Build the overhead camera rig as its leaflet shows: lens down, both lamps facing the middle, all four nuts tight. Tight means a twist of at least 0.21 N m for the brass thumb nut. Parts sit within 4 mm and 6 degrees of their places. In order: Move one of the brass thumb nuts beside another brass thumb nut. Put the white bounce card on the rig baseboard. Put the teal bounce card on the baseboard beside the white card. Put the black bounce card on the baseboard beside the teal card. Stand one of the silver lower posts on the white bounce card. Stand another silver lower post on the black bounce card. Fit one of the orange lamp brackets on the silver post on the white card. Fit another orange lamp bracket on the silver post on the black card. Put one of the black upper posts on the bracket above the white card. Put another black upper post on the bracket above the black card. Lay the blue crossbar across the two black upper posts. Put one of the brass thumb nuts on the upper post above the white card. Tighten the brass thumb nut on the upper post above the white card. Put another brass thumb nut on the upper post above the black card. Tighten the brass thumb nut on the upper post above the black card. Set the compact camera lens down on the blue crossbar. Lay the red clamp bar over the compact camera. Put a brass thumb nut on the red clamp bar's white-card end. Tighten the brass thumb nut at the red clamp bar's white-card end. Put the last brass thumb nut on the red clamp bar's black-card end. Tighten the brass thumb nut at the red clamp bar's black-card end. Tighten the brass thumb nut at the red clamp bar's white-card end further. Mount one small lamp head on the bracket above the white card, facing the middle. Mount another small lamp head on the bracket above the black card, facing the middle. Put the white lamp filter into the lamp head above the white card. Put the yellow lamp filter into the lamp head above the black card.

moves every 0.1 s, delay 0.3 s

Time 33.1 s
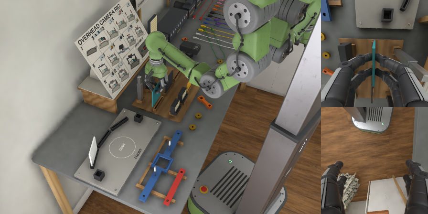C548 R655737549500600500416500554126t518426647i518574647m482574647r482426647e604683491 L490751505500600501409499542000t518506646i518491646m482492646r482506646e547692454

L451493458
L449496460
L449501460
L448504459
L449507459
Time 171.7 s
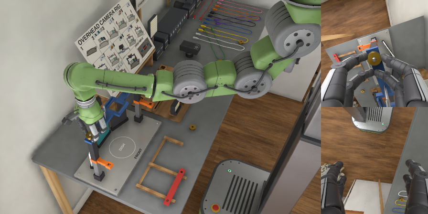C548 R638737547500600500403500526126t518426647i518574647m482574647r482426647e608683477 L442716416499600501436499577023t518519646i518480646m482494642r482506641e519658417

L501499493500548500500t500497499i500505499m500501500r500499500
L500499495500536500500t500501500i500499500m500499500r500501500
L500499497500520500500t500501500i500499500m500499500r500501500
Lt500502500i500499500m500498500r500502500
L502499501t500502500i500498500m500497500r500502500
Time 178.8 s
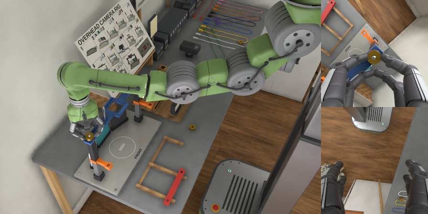C548 R638737547500600500403500526126t518426647i518574647m482574647r482426647e608683477 L438716417499600500402499478022t519518646i518480646m482495641r482505641e515659418

L506498500500529499500
L505498500500523499500
L501499500500496501500
L499499501500487501500
hold
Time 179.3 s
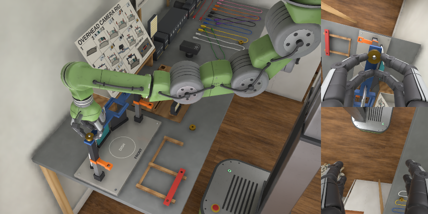C548 R638737547500600500403500526126t518426647i518574647m482574647r482426647e608683477 L440716417500600501405500531022t519518646i518480646m482495641r482505641e517659418

hold
hold
L503497500500506500500
L504496500500512500500
L504496499500515500500i501533485
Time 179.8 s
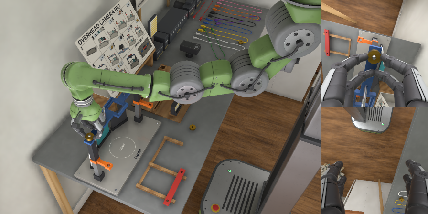C548 R638737547500600500403500526126t518426647i518574647m482574647r482426647e608683477 L440716417499600501403499523022t519518646i518480646m482495641r482505641e517659418

L503497499500515500500i501533485
L503497500500515501500i501533485
L503497500499514501500i501532484
L503497500499509500500i502532484
Li502533484
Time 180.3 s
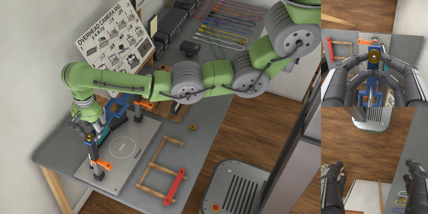C548 R638737547500600500403500526126t518426647i518574647m482574647r482426647e608683477 L441715416500600501409499543022t519518646i518480646m482495641r482505641e518659417

Li502533484
L502497500500501501500i502533484
Li502533484
Li502533484
L501497500500500500500i502532484
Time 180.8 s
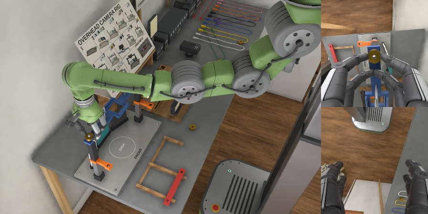C548 R638737547500600500403500526126t518426647i518574647m482574647r482426647e608683477 L441715416500600501414500551022t520518646i518480646m482495641r482505641e518659417

L500498501500496500500i503532484
L500498501500492500500i503533484
L500497501499489500500i503533484
L500497501499489500500t499482492i502525489m500513493r500487493
L500497501500493501500t500494498i501509497m500505498r500495498
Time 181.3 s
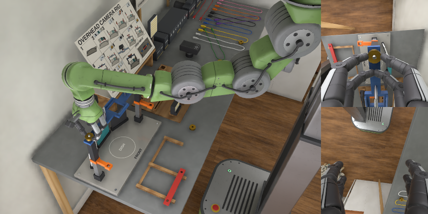C548 R638737547500600500403500526126t518426647i518574647m482574647r482426647e608683477 L441715416500600501413499549022t519518646i518480646m482495641r482505641e518659417

Lt501500500i500499500m500499500r500501500
L502497500t501501500i500499500m500499500r500501500
Lt500502500i500499500m500499500r500501500
Lt500502500i500499500m500498500r500502500
L502498501t500505500i500495500m500492501r500508501
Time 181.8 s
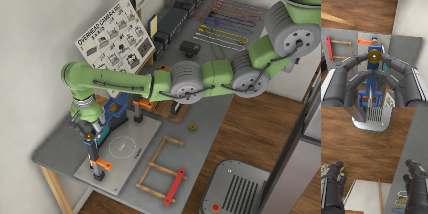C548 R638737547500600500403500526126t518426647i518574647m482574647r482426647e608683477 L440715416499600501407499536025t519520647i518479647m482493642r482507642e518659417

L502491501t500510500i500489500m500482503r500518503
L502482501500499500500i500492500m500481504r500519504
L505468502500495500500t499505500m500485503r500515503
L511457505500491500500
L525459513500488499500m500496501r500504501
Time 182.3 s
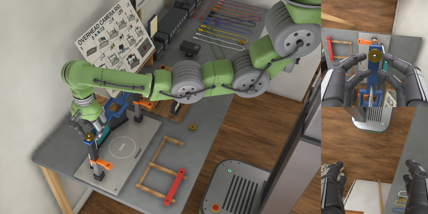C548 R638737547500600500403500526126t518426647i518574647m482574647r482426647e608683477 L440712417499600501407499536041t519528647i518471647m482481644r482519644e518658418

L539470521500486499500
L551492525500485499500e541507510
L557510527500484499500m500499500r500501500e550513509
L559522529500483498500e551518508
L556527531500483498500
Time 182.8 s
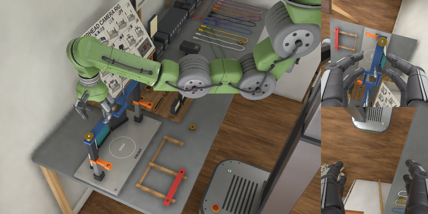C548 R638737547500600500403500526126t518426647i518574647m482574647r482426647e608683477 L449696421498600501402498520046t518531647i518469647m482470647r482530647e524655420

L552532533500483498500
L549535536500484498500
L544538540500484498500
L539541544500483498500
L532543545501483499500
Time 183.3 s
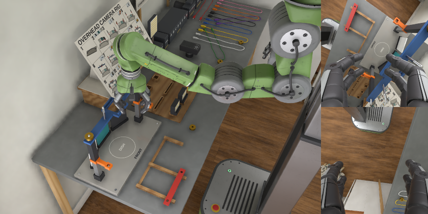C548 R638737547500600500403500526126t518426647i518574647m482574647r482426647e608683477 L480708439498600500401498487046t518531647i518469647m482469647r482531647e554669424

L529544545501484499500
L531547540501484499500
L534549534501483500500
L538552528501483500500
L541553524501484500500
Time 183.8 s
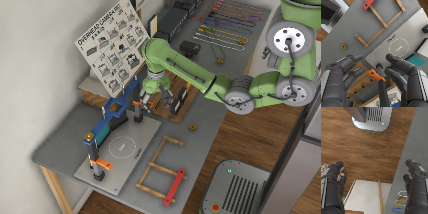C548 R638737547500600500403500526126t518426647i518574647m482574647r482426647e608683477 L497729462500600499409499459046t518531647i518469647m482469647r482531647e564684427

L542554521501484500500
L541553519502483501500
L540550515502484501500
L537545512501486500500
L528534509501490500500
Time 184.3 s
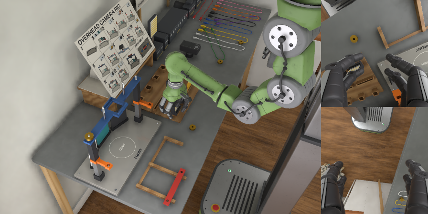C548 R638737547500600500403500526126t518426647i518574647m482574647r482426647e608683477 L515754475500600498423499436046t518531647i518469647m482469647r482531647e572691425

L518521506502495500500
L509510502
hold
L500500499500500500500
hold
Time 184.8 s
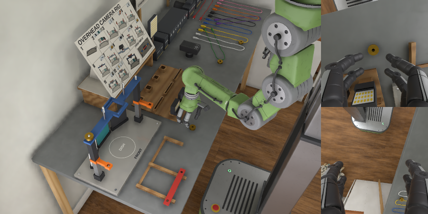C548 R638737547500600500403500526126t518426647i518574647m482574647r482426647e608683477 L531775481499600499438499422046t518531647i518469647m482469647r482531647e577695422

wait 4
L500500500
hold
hold
L500500499
hold
L500505499
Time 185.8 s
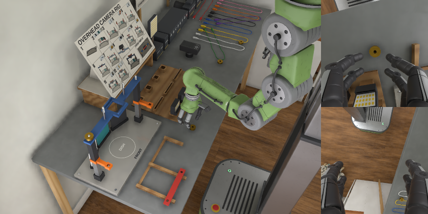C548 R638737547500600500403500526126t518426647i518574647m482574647r482426647e608683477 L531775481499600499438499422046t518531647i518469647m482469647r482531647e577695422

L500513499
L500518499t500494500i500506500m500506500r500494500
L501519498t500488500i500512500m500511500r500489500
L501514499t500487500i500513500m500512500r500488500
Lt500487500i500513500m500512500r500488500
L501501500t500497500i500505500m500512500r500488500
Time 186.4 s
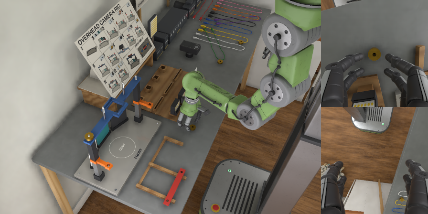C548 R638737547500600500403500526126t518426647i518574647m482574647r482426647e608683477 L531782481500600499438499422035t518525647i518474647m482474647r482526647e576696423

Lt500494497i500508497m500505498r500495498
Lt500489495i500515494m500509495r500491495
Lt500484493i500521491m500512492r500488492
Lt500485494r500490495
Lt500484494i500523491m500508497r500492497
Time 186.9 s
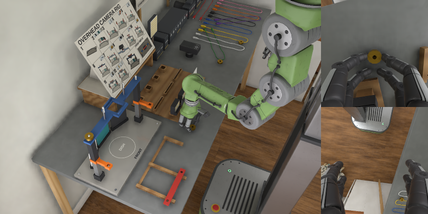C548 R638737547500600500403500526126t518426647i518574647m482574647r482426647e608683477 L531783481500600500438499422023t518519647i518480647m482489645r482511645e575696424

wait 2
L500491499500497500500
L500480499500493500500
L499464500500483500500
L498452500500474500500
L495442500500467500500
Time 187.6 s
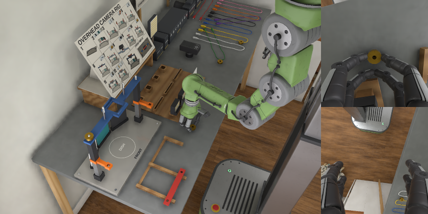C548 R638737547500600500403500526126t518426647i518574647m482574647r482426647e608683477 L531782481500600499439499421022t518518647i518480647m482494642r482506642e576696423

L491439500499464500500
L485439500499462499500
L479440499499462499500
L472443500500462500500
L467446500499462500500
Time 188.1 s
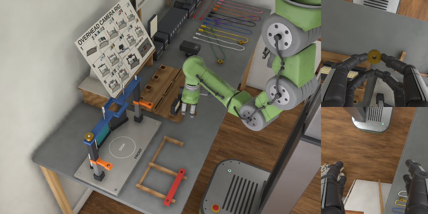C548 R638737547500600500403500526126t518426647i518574647m482574647r482426647e608683477 L528754481499600500488500401022t518518647i518480647m482494642r482506642e577693422

L459450499499462499500
L453454498499462499500e465475523
L448459498500461500500e463468521
L446463497500462501500e462464518
L446466497499462501500e460465517
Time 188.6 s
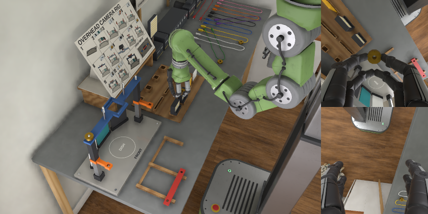C548 R638737547500600500403500526126t518426647i518574647m482574647r482426647e608683477 L511726480500600500554500416022t518518647i518480647m482494642r482506642e563685432

L447468498499464500500e459467516
L452475500500468501500e462474514
L459483500500473501500
L474496500500482501500
L487506499501491502500
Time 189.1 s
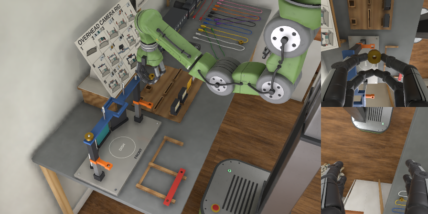C548 R638737547500600500403500526126t518426647i518574647m482574647r482426647e608683477 L482709479502600499595498468022t518518647i518480647m482494642r482506642e543667441

L497508499
hold
L501500500
hold
hold
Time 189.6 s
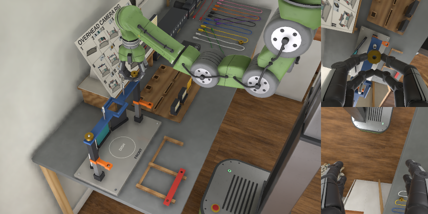C548 R638737547500600500403500526126t518426647i518574647m482574647r482426647e608683477 L472708479501600500600499490022t518518647i518480647m482494642r482506642e537667442

L501499500
L502499500500497500500
L502499501500494500500
L503500502500489500500
L504500503500486500500
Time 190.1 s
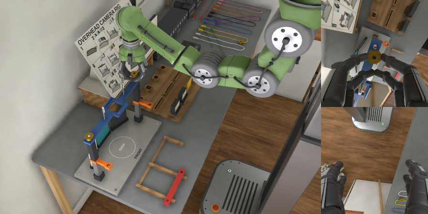C548 R638737547500600500403500526126t518426647i518574647m482574647r482426647e608683477 L472709479500600500599500490022t518518647i518480647m482494642r482506642e537667442

L504501504500484500500
L504500505500484500500
L504501504500484500500
L504500503500485500500
L504501503500489500500
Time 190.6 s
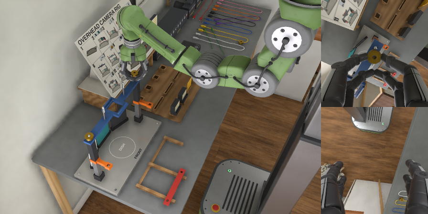C548 R638737547500600500403500526126t518426647i518574647m482574647r482426647e608683477 L473709481500600500600500510022t518518647i518480647m482494642r482506642e537668443

L503503503500494500500
L502504502500497500500
L501505500
L501505500
L501505499
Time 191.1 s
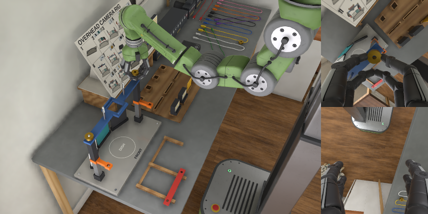C548 R638737547500600500403500526126t518426647i518574647m482574647r482426647e608683477 L474710483500600500595500531022t518518647i518480647m482494642r482506642e537670444

L501505499
L501505499
L501505500
L501504500
hold
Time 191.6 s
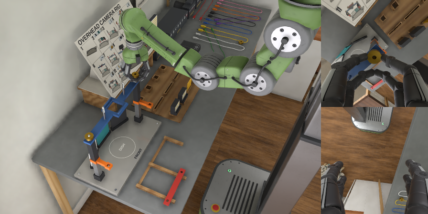C548 R638737547500600500403500526126t518426647i518574647m482574647r482426647e608683477 L474713483501600500595499533022t518518647i518480647m482494642r482506642e538672444

hold
L499499499500513500500
L497498498500528500500
L494498499500542500500
L492498500501552500500
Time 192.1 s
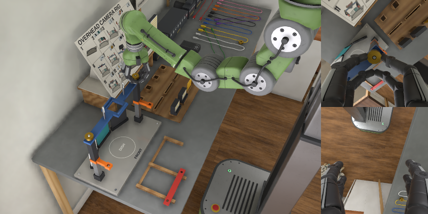C548 R638737547500600500403500526126t518426647i518574647m482574647r482426647e608683477 L474715483501600500595500531022t518518647i518480647m482494642r482506642e538672444

L491498502501557500500
L492498503500558501500e494485503
L494498505500558501500
L495498507500559500500
L496498509500559500500
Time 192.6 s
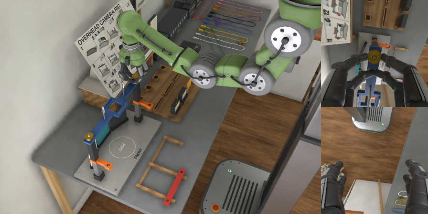C548 R638737547500600500403500526126t518426647i518574647m482574647r482426647e608683477 L471715483501600500591499458022t518518647i518480647m482494642r482506642e536669444

L498498509501558500500
L501498510501558500500
L503498510500558500500
L505499509500558500500
L506499507501559500500
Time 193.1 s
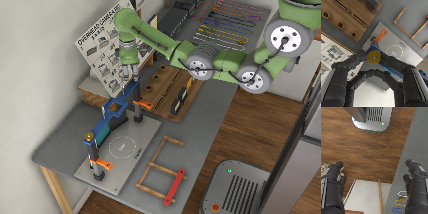C548 R638737547500600500403500526126t518426647i518574647m482574647r482426647e608683477 L468715487500600499498499400022t518518647i518480647m482494642r482506642e533662447

L508499506501559500500e504490501
L509499505500558500500
L510498503500558500500
L510498500500558500500
L510499498500558500500
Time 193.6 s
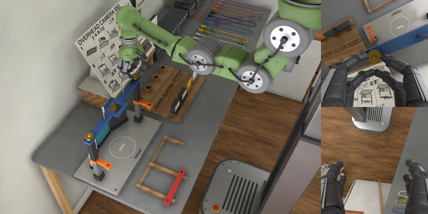C548 R638737547500600500403500526126t518426647i518574647m482574647r482426647e608683477 L471715492500600500412500453022t518518647i518480647m482494642r482506642e535657449

L510498497500559500500
L510499495500559500500
L509499494500558500500
L507499492500558500500
L505499491500558500500
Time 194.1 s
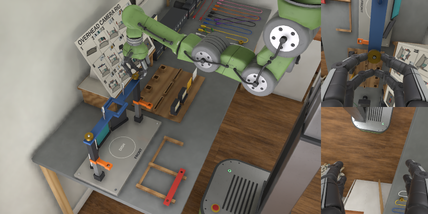C548 R638737547500600500403500526126t518426647i518574647m482574647r482426647e608683477 L475715492500600500410500544022t518518647i518480647m482494642r482506642e538655448

L504499490500559500500e504501494
L502500490500559500500e503502495
L499499490500558500500e501502496
L497500491500557500500t500488496i500517495m500505498r500495498e499499497
L497500493500548500500t500496498i500506498m500502499r500498499e498498498
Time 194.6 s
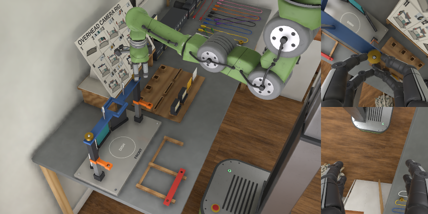C548 R638737547500600500403500526126t518426647i518574647m482574647r482426647e608683477 L478715487500600501504499600022t518518647i518480647m482494642r482506642e542654444

L497499495500537500500t500501500i500499500m500499500r500501500e498498499
L499499497500521500500t500501500i500499500m500499500r500501500e499500500
Lt500502500i500499500m500498500r500502500
Lt500502500i500498500m500498500r500502500
L501499500500497500500t500505500i500495500m500492501r500508501
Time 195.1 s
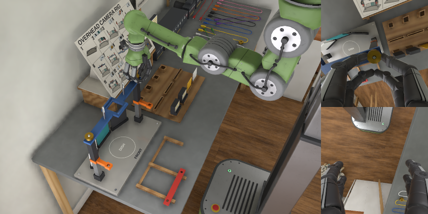C548 R638737547500600500403500526126t518426647i518574647m482574647r482426647e608683477 L476715484501600500577499563026t519520647i518478647m482493643r482507642e541653443

L503499501500486500500t500510500i500490500m500483503r500517503
Re500499500 L504498502500473500500t500508499i500493499m500482503r500518503e501509501
Re500498500 L505498505500457500500i500497499m500486502e501511503
L504498507500446500500t500501500r500507502
L502498509500440500500m500496501r500504501
